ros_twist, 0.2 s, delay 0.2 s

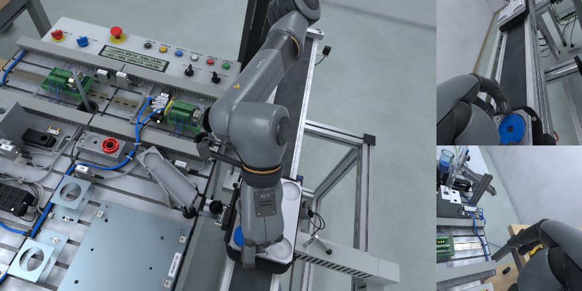R 606 3 1134, 0 0 -100, 100 0 0, 96, tips 17 -13 122, 29 106 124, 6 107 125, -18 107 121. L 552 793 948, 0 2 -100, -34 -94 -2, 20, tips 17 -22 107, 26 -72 109, 6 -44 71, -13 -40 63. Camera 711 878 1514, -31 -42 -85, -87 49 8

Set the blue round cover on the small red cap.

right_twist: {linear: {x: 0.000, y: 0.000, z: 0.000}, angular: {x: 0.00, y: 0.00, z: 0.00}}
right_gripper: {position: 0.096}
right_thumb: {thumb_x: 0.000, thumb_y: 0.000, thumb_z: 0.000}
right_index: {index_x: 0.000, index_y: 0.000, index_z: 0.000}
right_middle: {middle_x: 0.000, middle_y: 0.000, middle_z: 0.000}
right_ring: {ring_x: 0.000, ring_y: 0.000, ring_z: 0.000}
left_twist: {linear: {x: 0.000, y: 0.000, z: 0.011}, angular: {x: 0.00, y: 0.00, z: 0.00}}
left_gripper: {position: 0.004}
left_thumb: {thumb_x: 0.000, thumb_y: 0.000, thumb_z: 0.000}
left_index: {index_x: 0.000, index_y: 0.008, index_z: -0.004}
left_middle: {middle_x: 0.000, middle_y: 0.000, middle_z: -0.005}
left_ring: {ring_x: 0.000, ring_y: -0.005, ring_z: -0.005}
